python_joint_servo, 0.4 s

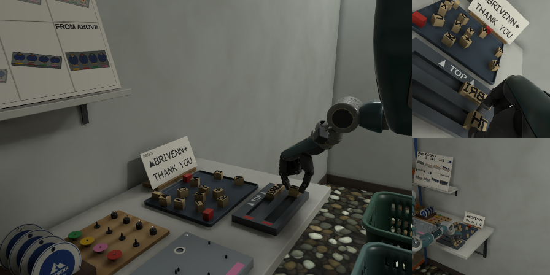R joints -46 32 30 124 39 -51 5, 288 -388 45, -1 -1 -100, 99 -12 0, 10, tips 15 28 124, 16 63 125, 7 45 62, -10 43 56, -22 41 51. Torso joints 780. Base. Camera 87 390 412, 49 -83 -29, -87 -50 -3
arm.servo_j([-0.811, 0.556, 0.520, 2.159, 0.680, -0.884, 0.086])
arm.gripper.move(0.010)
arm.move_thumb(0.015, 0.028, 0.124)
arm.move_index(0.016, 0.063, 0.125)
arm.move_middle(0.007, 0.045, 0.062)
arm.move_ring(-0.010, 0.043, 0.056)
arm.move_little(-0.022, 0.041, 0.051)
torso.move(0.780)
base.move(0.000, 0.000, 0.000)

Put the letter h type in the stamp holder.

arm.servo_j([-0.805, 0.557, 0.514, 2.155, 0.675, -0.881, 0.084])
arm.gripper.move(0.000)
arm.move_thumb(0.016, 0.038, 0.122)
arm.move_index(0.017, 0.053, 0.123)
arm.move_ring(-0.011, 0.043, 0.056)
arm.move_little(-0.021, 0.041, 0.051)
